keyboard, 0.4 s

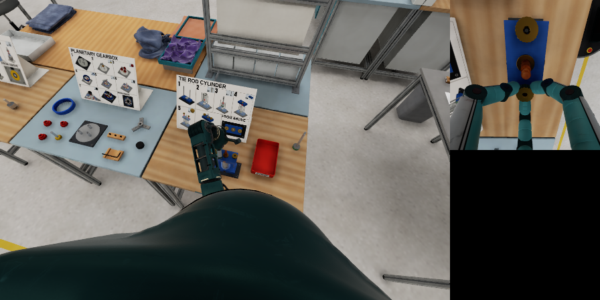R -37 762 427, 0 100 -1, -68 0 -73, 18, tips 0 -18 149, 15 9 150, -15 8 150. Base. Camera 1720, 0 87 50, 100 0 0

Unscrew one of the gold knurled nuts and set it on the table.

> d1 r1 q30 z7
